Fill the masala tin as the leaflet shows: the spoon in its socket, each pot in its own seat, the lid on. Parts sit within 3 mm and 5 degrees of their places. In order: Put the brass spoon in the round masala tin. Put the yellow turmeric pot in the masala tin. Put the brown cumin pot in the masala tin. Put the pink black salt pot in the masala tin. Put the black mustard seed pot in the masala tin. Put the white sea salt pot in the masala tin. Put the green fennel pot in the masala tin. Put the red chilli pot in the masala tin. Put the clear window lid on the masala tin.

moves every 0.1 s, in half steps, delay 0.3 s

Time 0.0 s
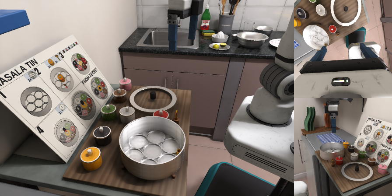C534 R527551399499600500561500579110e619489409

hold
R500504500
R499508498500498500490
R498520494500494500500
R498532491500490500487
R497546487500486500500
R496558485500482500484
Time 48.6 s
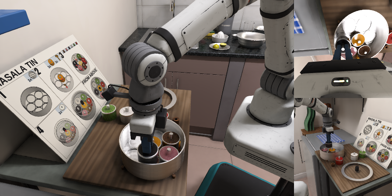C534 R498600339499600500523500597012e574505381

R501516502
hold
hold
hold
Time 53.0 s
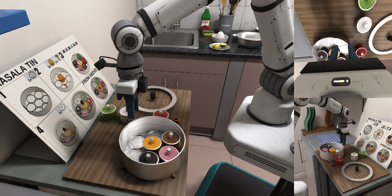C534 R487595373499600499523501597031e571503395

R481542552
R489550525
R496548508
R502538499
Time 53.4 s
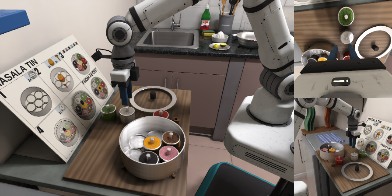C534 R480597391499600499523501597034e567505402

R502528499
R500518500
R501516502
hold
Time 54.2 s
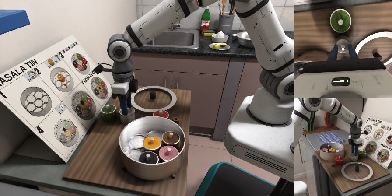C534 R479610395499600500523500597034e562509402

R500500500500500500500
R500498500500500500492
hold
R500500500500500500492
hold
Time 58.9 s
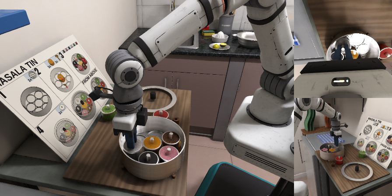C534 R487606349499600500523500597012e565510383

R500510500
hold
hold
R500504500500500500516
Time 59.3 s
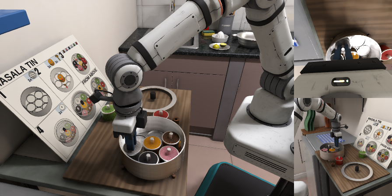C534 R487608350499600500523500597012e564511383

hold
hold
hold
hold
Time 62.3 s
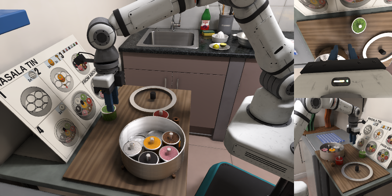C534 R469595382499600499523501597032e559512396

R481552539
R493552516
R503544500
R502530499
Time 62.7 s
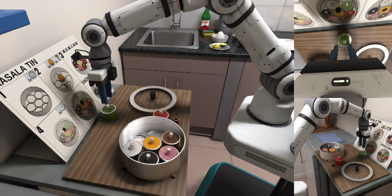C534 R461600398499600499523501597033e552517403

R502522499
R500516500
R500510500
R500504500
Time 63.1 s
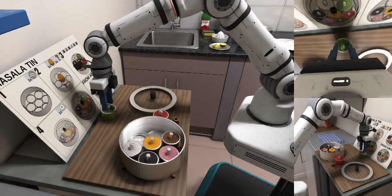C534 R461608399498600500523501597035e550519404

hold
R502498499500500500492
hold
hold
R500500500500500500492
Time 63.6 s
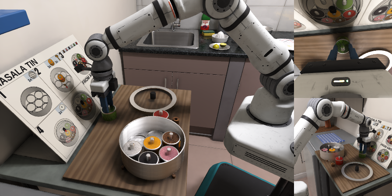C534 R461610399498600500523501597035e549520404

hold
R500500500500500500492
hold
R500500500500500500494
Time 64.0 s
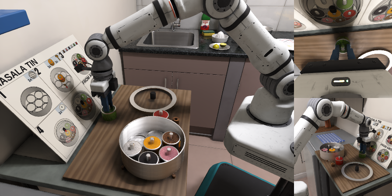C534 R461610399498600500523501597022e549520404

hold
hold
hold
R500500500500500500495
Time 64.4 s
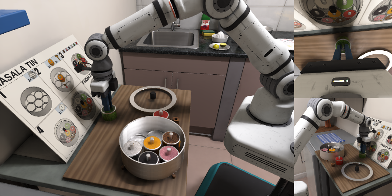C534 R461610399498600500523501597012e549520404

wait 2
R500492500
R502482499
R500464497
R500448497
R500430500
R503416500
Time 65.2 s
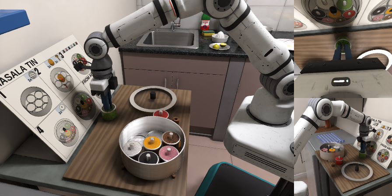C534 R461608398498600500523501597012e550519404

R509410492
R520418478
R538446452
R553474432
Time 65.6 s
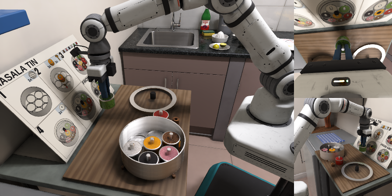C534 R462594398498600500523501597012e553517404

R562494422
R562498422
R562500422
R564500421
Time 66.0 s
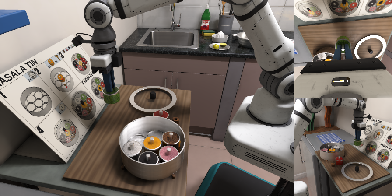C534 R470584388498600500523500597012e560511401

R561502423
R557506431
R540524454
R522540476
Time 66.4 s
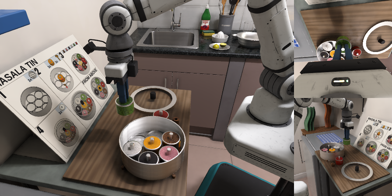C534 R483585373498600500523500597012e570504396

R505546493
R500544497
R502538499
R502538499
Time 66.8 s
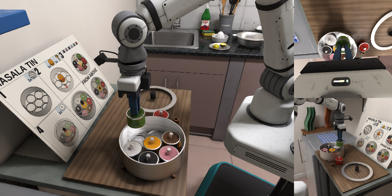C534 R490590365498600500523500597012e574502393

R502538499
R502538499
R500530500
R501524502
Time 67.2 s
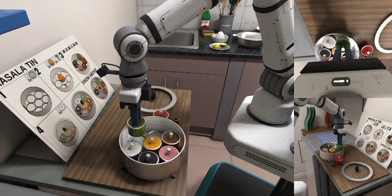C534 R490598364498600500523501597012e572504392

R500518500
R500514500
R500508500
hold
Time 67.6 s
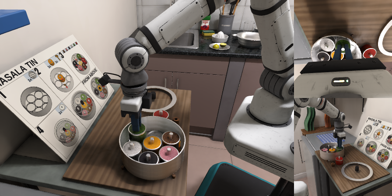C534 R490604364498600500523501597012e570505391

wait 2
R500504500
R500508500
R500512500
R500510500
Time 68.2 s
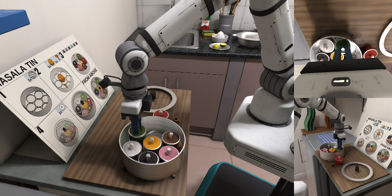C534 R490606364498600500523501597012e569505391

R500510500
R500508500
R500506500
hold
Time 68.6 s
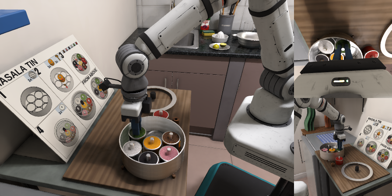C534 R490608364498600500523501597012e569506390

hold
R500502500500500500516
hold
hold
hold
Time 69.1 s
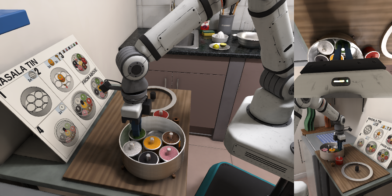C534 R490609364498600500523501597012e568506390

hold
hold
R500496500
R501488502
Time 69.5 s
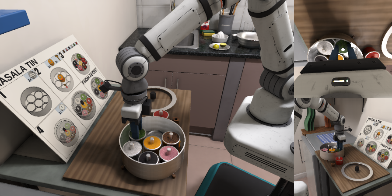C534 R490610364498600500523501597028e568506390

R501476502
R501464502
R500462500
R500470500
R500482500
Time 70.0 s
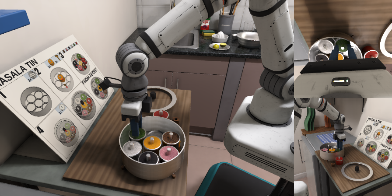C534 R490606364498600500523501597028e569506391

hold
hold
hold
R501492502
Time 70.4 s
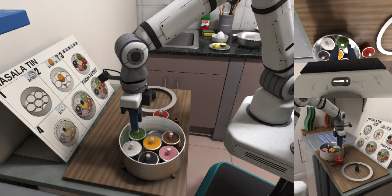C534 R490601364498600500523501597028e571504391

R503482503
R512470514
R523466528500500500503
R543474548
R558486564500500500505
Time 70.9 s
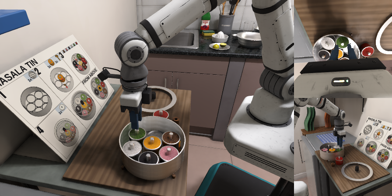C534 R490600365498600500523501597028e572504392

R568498576
R568504576
R557522565
R543540548
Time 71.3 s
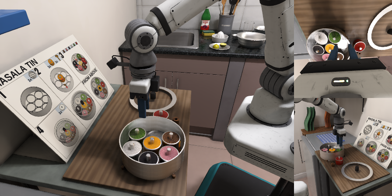C534 R497595373498600500523501597033e580499397

R523552528
R509552511
R501544502
R498532501
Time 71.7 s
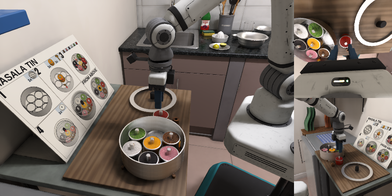C534 R509599386498600499523501597033e589494402

R500522500
R500516500
hold
hold
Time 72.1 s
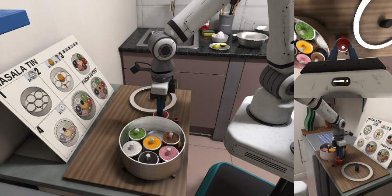C534 R510608388498600500523501597033e586496402

R500500500
R500500500500500500492
hold
R500500500500500500492
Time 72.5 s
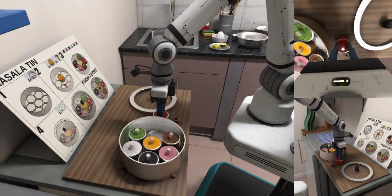C534 R510610388498600500523501597033e585496402

R500500500500500500492
R500500500500500500492
R500500500500500500493
R500500500500500500494
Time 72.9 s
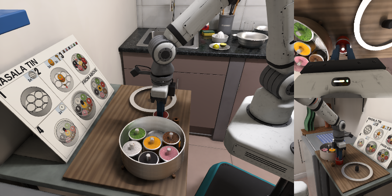C534 R510610388498600500523501597018e585496402

hold
hold
R500500500500500500495
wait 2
R500492500
R500480500
R500460500
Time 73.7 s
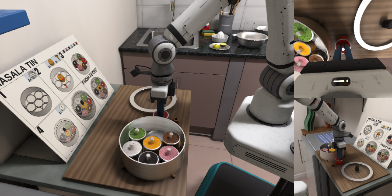C534 R510610388498600500523500597012e584496402

R500444500
R501424502
R502414499
R496412480
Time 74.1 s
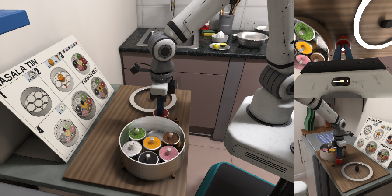C534 R510606388498600500523500597012e586495402

R488424455
R480456429
R475488417
R477520428
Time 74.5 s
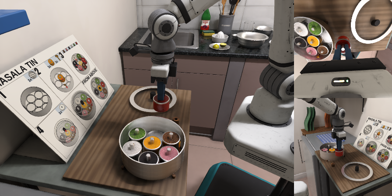C534 R510590387498600500523501597012e593493403

R483536449
R492544475
R498544491
R500542500
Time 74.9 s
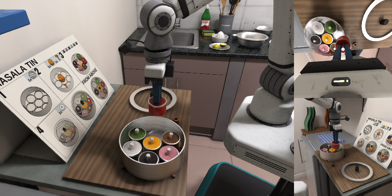C534 R505586372499600500523500597012e589495398

R501540502
R500540500
R501538502
R501534502
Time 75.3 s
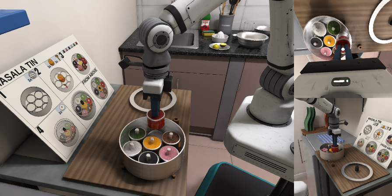C534 R505595369499600500523500597012e585497396

R501528502
R501522502
R500514500
R500508500
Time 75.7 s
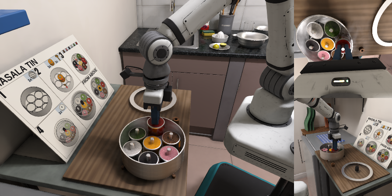C534 R505603369498600500523500597012e582498395

hold
hold
hold
R500502500
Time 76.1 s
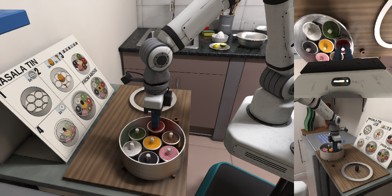C534 R505606369498600500523501597012e581499394

R499506498
R500510497
R500510497
R500508500
R498508501
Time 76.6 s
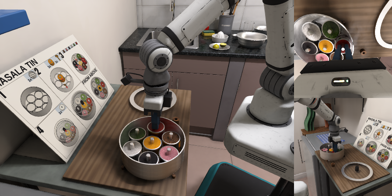C534 R505607369498600500523500597012e580499394

hold
hold
hold
R501500502500500500516
